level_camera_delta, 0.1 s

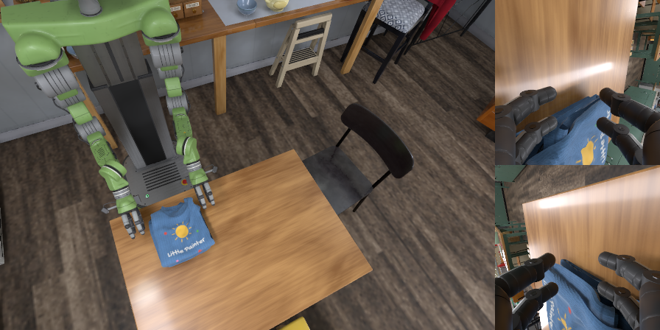R -363 1123 334, 34 61 -72, -26 79 55, 46, tips 18 -31 147, 18 31 147, -18 31 147, -18 -31 147. L -99 1122 461, 34 61 -72, 27 -80 -54, 45, tips 19 31 147, 18 -31 147, -18 -31 147, -18 30 147. Base. Camera 1205, 6 86 50, 100 -6 0

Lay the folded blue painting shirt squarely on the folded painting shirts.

R491500500500500500501t500500500i500500500r500500500 L506500507500500500501t500500500i500500500m500500500r500500500 B500500500
